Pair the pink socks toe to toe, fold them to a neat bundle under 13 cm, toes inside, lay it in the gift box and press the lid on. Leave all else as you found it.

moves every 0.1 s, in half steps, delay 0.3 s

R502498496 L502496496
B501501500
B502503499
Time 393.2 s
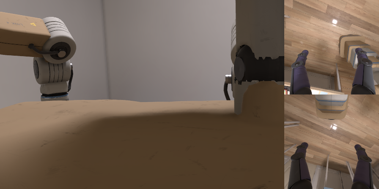C509 R543574377500600500406500534126t500426646i500574647e583495341 L450569422500600500594500466126t500575646i500426647e422488376

B504505498
B507508497
B509511497
B511514496
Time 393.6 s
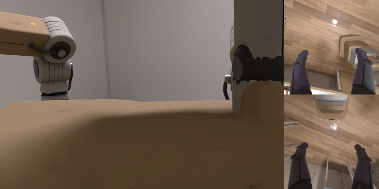C509 R543574377500600500406500535126t500426646i500574647e582495341 L450568423500600500594500465126t500575646i500426647e421488376

B513517495
B515519494
B518522493
B520524492
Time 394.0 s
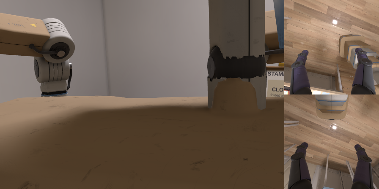C509 R540574383500600500407500536126t500426646i500574647e580495345 L448569429500600500593500464126t500575646i500426647e419488382

L502498498 B522528491
B524530490
B526532490
B528534489
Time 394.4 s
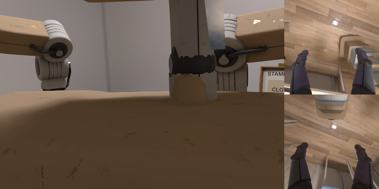C509 R536574393500600500407500538126t500426646i500574647e575495354 L444568441500600500593500462126t500575646i500426647e415488394

B530537488
B531538488
B534541487
B535543487
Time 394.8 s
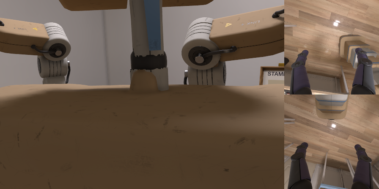C509 R529574408500600500409500541126t500426646i500574647e568495368 L440569459500600500591500459126t500575646i500426647e409488413

B537546486
B538546485
B539547484
B540549484
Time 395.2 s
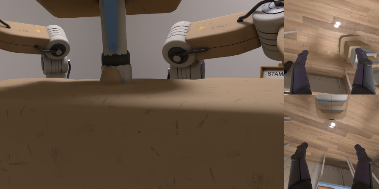C509 R522574428500600500410500544126t500426646i500574647e559495385 L434569482500600500590500456126t500575646i500426647e403488436

B541551484
B543552484
B545554483
B545554482
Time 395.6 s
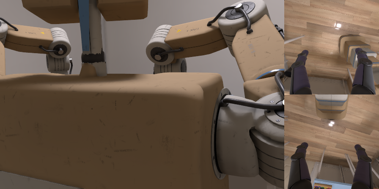C509 R515574451500600500412500548126t500426646i500574647e550495406 L430569509500600500587500452126t500575646i500426647e396488464

B546556482
B546556482
B547558482
B548558481
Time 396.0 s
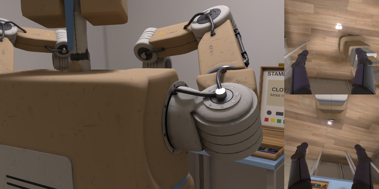C509 R508574477500600500415500553126t500426646i500574647e541495430 L426569540500600500585500447126t500575646i500426647e390488496

B550560481
B548559481
B549559481
B550561481
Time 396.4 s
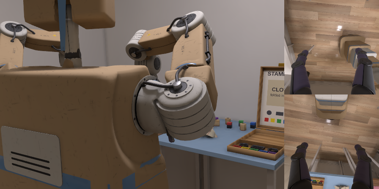C509 R502574505500600500418500557126t500426646i500574647e532495456 L424569573500600500582500442126t500575646i500426647e385488531

B549560481
R500498498 B549559481
B549558481
B550560481
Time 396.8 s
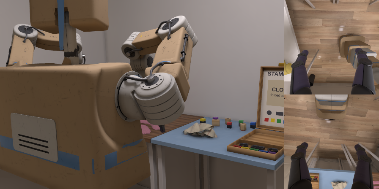C509 R498574535500600500422500562126t500426646i500574647e525495484 L423569607500600500578500438126t500575646i500426647e383488567

B547558481
B547558481
B547557482
B546556482
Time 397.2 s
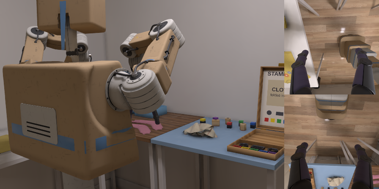C509 R495574564500600500425500566126t500426646i500574647e520495512 L425569640500600500575500433126t500575646i500426647e382488603

B545555483
B545554483
B544553483
B543552483
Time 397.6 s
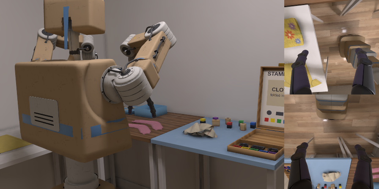C509 R494574592500600500429500570126t500426646i500574647e516495539 L428569672500600500571500429126t500575646i500426647e383488638

B541550484
B540549484
B538547485
B538546485
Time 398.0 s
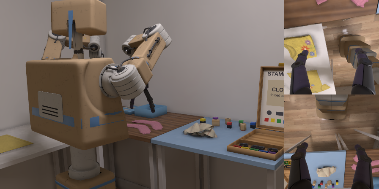C509 R495574619500600500433500574126t500426646i500574647e514495565 L433569702500600500567500426126t500575646i500426647e386488670

B536543486
B533541487
B532539488
B531538488
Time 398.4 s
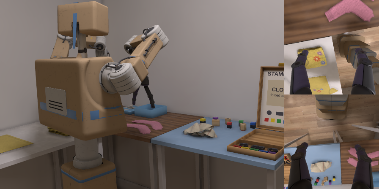C509 R496574642500600500436500577126t500426646i500574647e513495588 L439569728500600500564500423126t500575646i500426647e390488698

B528534489
B527533489
B524530491
B522528492
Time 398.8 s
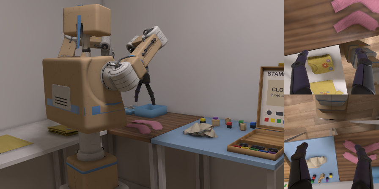C509 R498574661500600500439500579126t500426646i500574647e513495607 L444569749500600500561500421126t500575646i500426647e395488722

B521526492
B518523492
B516520493
B514517494
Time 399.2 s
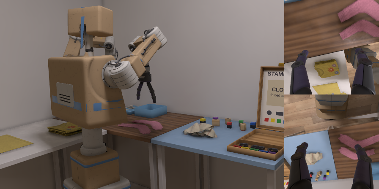C509 R500574675500600500441500581126t500426646i500574647e513495621 L448569765500600500559500419126t500575646i500426647e398488740

B512515495
B510512497
B508509498
B505507498
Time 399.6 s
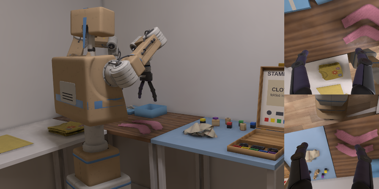C509 R502574685500600500443500582126t500426646i500574647e514495631 L452569775500600500557500418126t500575646i500426647e402488752

hold
hold
hold
hold
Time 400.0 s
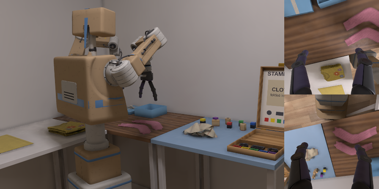C509 R503574689500600500443500582126t500426646i500574647e514495636 L453569780500600500556500417126t500575646i500426647e403488758

hold
R502506500506490497500t500503500i500497500e504498496 Lt500497500i500504500
R508514501509478495500t500512500i500488500 Lt500488500i500512500
R514526500517462494500t500512500e528500481 Lt500488500i500512500
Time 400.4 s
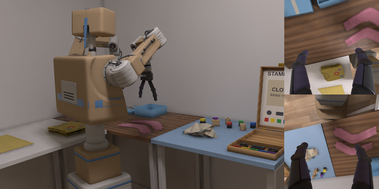C509 R503574689500600500443500582126t500426646i500574647e514495636 L453569780500600500556500417126t500575646i500426647e403488758

R518538502523450491500t500510499i500490499 Lt500490500i500511500
R521544504527442489500t500507500i500490500 Lt500493500i500511500
R523546507529438489500t500505500i500489500 Lt500495500i500511500
R523548507529436489500t500505500i500488500 Lt500495500i500511500
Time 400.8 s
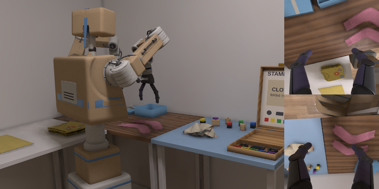C509 R505579690503600509427496568108t500437646i500562647e517495634 L453569780500600500557500417108t500563646i500438647e403488758

R525548505529436487500t500506500i500489500 Lt500494500i500511500
R523544505529440489500t500507500i500489500 Lt500493500i500511500
R521540506525446491500t500508500i500488500 Lt500492500i500511500
R517530504519458492500t500508500i500488500 Lt500492500i500512500
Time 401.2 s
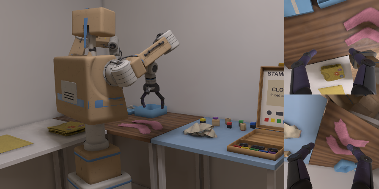C509 R510590693502595530404494528087t500445646i500549647e528499627 L453569780500600500557500417087t500555646i500451647e403488758

R512520501513474494500t500508500i500488500 Lt500492500i500512500
R504508500508486497500t500508500i500488500 Lt500492500i500512500
Rt500508500i500488500 Lt500492500i500513500
Rt500512500i500494500 Lt500489500i500506500
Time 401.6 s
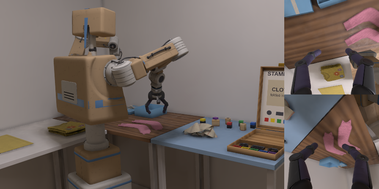C509 R514597695495589545400499491064t500455646i500535647e537508620 L453569780500600500556500417064t500545646i500465647e403488758

R500498496t500512500i500494500 Lt500488500i500506500
Rt500512500 Lt500487500
Rt500502499i500495499 Lt500497499i500506499
R500496496t500509497i500484494 L499494494t500490497i500516495
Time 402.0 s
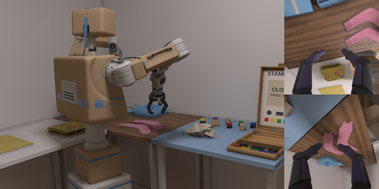C509 R514598695494588546401500488040t500467646i500524647e539509618 L453569780500600500557500417040t500533647i500477647e403488758

R500494496t500504499i500495498 Lt500496499i500504499
Rt500511498i500488496 L499494494t500490497i500510496
Rt500498501i500506502 Lt500500501i500491502
Rt500499502i500509503
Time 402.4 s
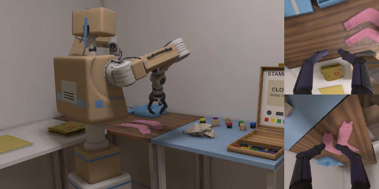C509 R514598695494588546401500488019t500477645i500513644e539509618 L453568779500600500556500417018t500522645i500487645e403488758

Rt500497502
L498496498i500496501
L496494500502498498500
L491492505502494498500
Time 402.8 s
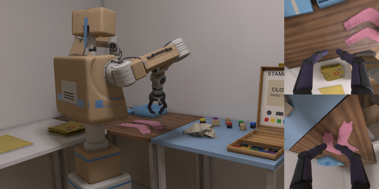C509 R514598695494588546401500488022t500479646i500517646e539509618 L453568779500600500556500417022t500520645i500482646e403488758

L483486510504488496500
L478482517503484494500e473496497
L472480521503480490500e465494494
L467478524505476487500e457496493
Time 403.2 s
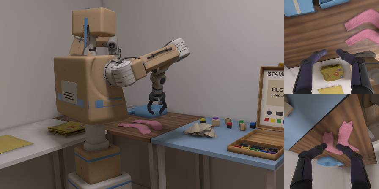C509 R514598695494588546401500488025t500479646i500520646e539509618 L452567781501600501559500419024t500521646i500480646e401488758

L461478527504472485500e447502494
L459480525502468484500e443506494
L456484523500466482500e437512495
L458490521500464480500e435520493
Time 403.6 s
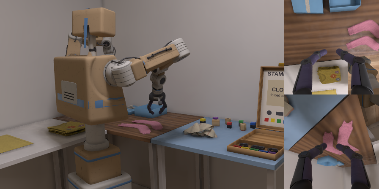C509 R514598695494588546401500488025t500479646i500520646e539509618 L446564786509599504571496430024t500521646i500480646e392487757

L462496516495462476500e431530494
L469504510491462475500e435538495
L478510503489462473500e439548497
L490518497485464472500e446558500
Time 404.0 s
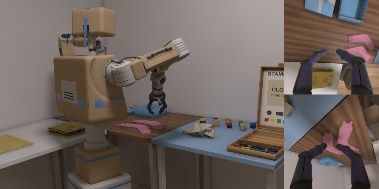C509 R514598695494588546401500488025t500479646i500520646e539509618 L437561792523597507585484451024t500521646i500480646e377490756

L503526490479466472500e454564503
L518530482475466473500e467568508
L531536474471466473500
L541538469465468478500e492574517
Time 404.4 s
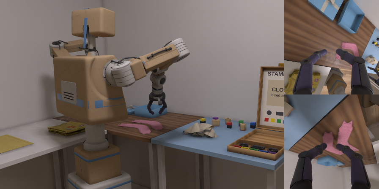C509 R514598695494588546401500488025t500479646i500520646e539509618 L434565793541591505589461478024t500521646i500480646e363501755

L548544464460468482500e506572521
L552548460456468489500e521566524
L555548453453470497500e531560527
L557546449452470503500e542556529
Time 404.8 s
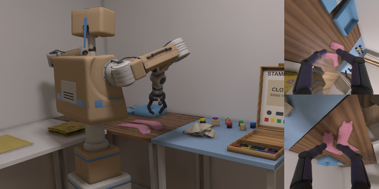C509 R514598694494588546401500488025t500479646i500520646e539509618 L442573788557582496582444513024t500521646i500480646e357516757

Re496500504 L555544449457472509500e550542529
Re496500504 L555536451461474513500e556526528
L553528452466476518500e560514527
L545524457472478521500e561504527
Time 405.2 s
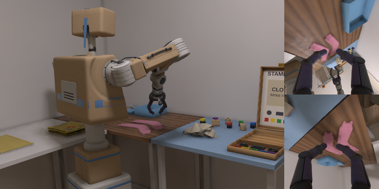C509 R515598695494588546401500488025t500479646i500520646e539509618 L454584778559578482575455549024t500521646i500480646e364529763

L536516466480480522500e556494518
L529512473485480524500e556484516
L522510479491480523500e552480516
L517506486494482521500e545474509
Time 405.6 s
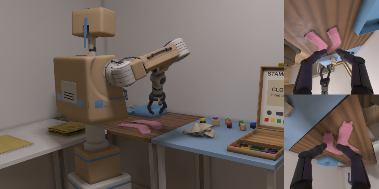C509 R515598695494588546401500488025t500479646i500520646e539509618 L465591768552581473569479569024t500521646i500480646e375532768

L511502493496482521500e543468507
L506498501500482518500e535470506
L502496504502484516500
L500496504504486514500e528474501
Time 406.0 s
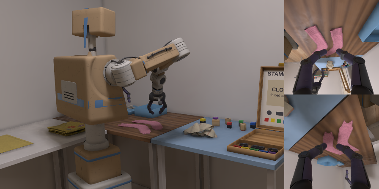C509 R514598695494588546401500488025t500479646i500520646e539509618 L469593765542587474561495579024t500521646i500480646e385528770

L499496506503488512500
L499494506505490507500
L498496502503494506500e510488501
L498496498
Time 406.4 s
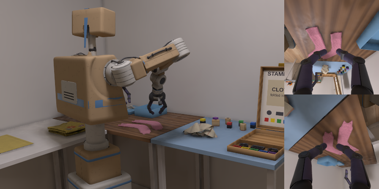C509 R514598695494588546401500488025t500479646i500520646e539509618 L469593767535591479551500586024t500521646i500480646e391522771

hold
hold
L500496498
R500496496
